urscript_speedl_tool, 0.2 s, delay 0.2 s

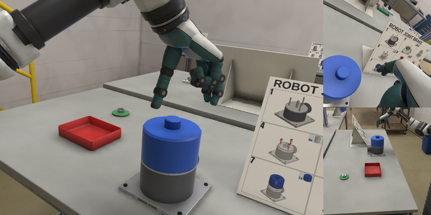R 53 136 438, 0 100 -3, 86 2 51, 96, tips 15 -12 123, 23 106 124, 6 106 125, -10 40 66, -22 39 60. Base. Camera 387, 3 33 94, 100 -8 0

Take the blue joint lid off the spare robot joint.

speedl(in_tool([0.101, 0.060, -0.008, -0.05, 0.01, -0.45]), a=5)
rq_move(0)
set_thumb([0.000, 0.000, 0.000])
set_index([0.000, 0.000, 0.000])
set_middle([0.000, 0.000, 0.000])
set_ring([0.000, 0.000, 0.000])
set_little([0.000, 0.000, 0.000])
set_base([0.000, 0.000, 0.00])
